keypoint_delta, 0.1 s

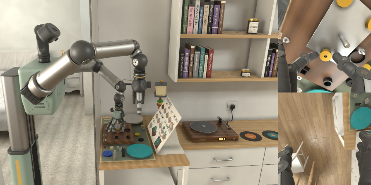R 8 501 1278, 0 100 0, -3 0 100, 126, tips 0 -75 145, 23 74 147, 0 74 147, -23 74 147. L -138 876 1788, -4 100 -3, 81 5 59, 27, tips 0 25 145, 23 -86 142, 0 -20 146, -23 -88 139. Base. Camera 954, 1 32 95, 100 -2 0

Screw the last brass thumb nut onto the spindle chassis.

R500500500 L499500502484500506522500485t500498500i500483487m500499501r500486490 B500500500
